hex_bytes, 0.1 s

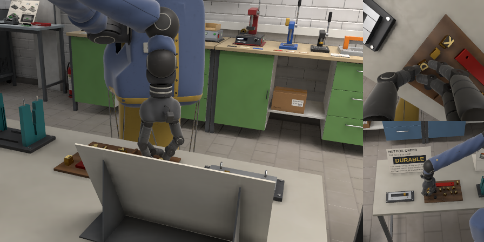R -42 440 904, 0 100 -1, -95 0 -30, 2, tips 0 -18 177, 15 20 180, -15 -6 164. Base. Camera 1358, 2 35 94, 100 -4 0

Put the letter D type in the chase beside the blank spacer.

800800800800800800FF5800800800800800800800800800800800800
